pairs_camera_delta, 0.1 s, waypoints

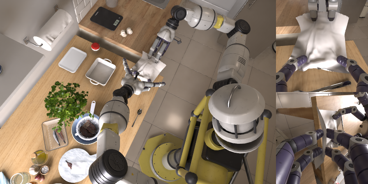R 118 -249 1444, -43 80 42, -32 31 -90, 0, tips 29 -7 235, 29 17 236, -29 14 236, -29 -11 235. L 40 -130 1428, 43 -49 76, 84 53 -12, 202, tips 29 159 209, 29 -164 206, -29 -57 234, -29 58 233. Camera 1295, 11 -39 -91

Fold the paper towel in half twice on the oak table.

R: position x=+0 y=+0 z=+0 rotation rx=-0.2 ry=-0.1 rz=-0.3 thumb thumb_x=+1 thumb_y=+16 thumb_z=-7 index index_x=+0 index_y=-26 index_z=-12 middle middle_x=+0 middle_y=-25 middle_z=-12 ring ring_x=+0 ring_y=+22 ring_z=-10 | L: position x=-1 y=+2 z=+4 rotation rx=-0.4 ry=-0.6 rz=-0.3 thumb thumb_x=+0 thumb_y=+1 thumb_z=+0 index index_x=+0 index_y=-1 index_z=+0 middle middle_x=+0 middle_y=-12 middle_z=+1 ring ring_x=+0 ring_y=+8 ring_z=+0
